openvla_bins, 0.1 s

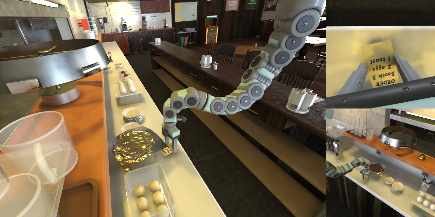R 46 221 927, 5 86 51, 52 41 -74, 64. Base. Camera 1713, -6 -86 -51

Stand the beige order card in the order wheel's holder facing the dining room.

133 114 122 125 124 137 141 128 128 128
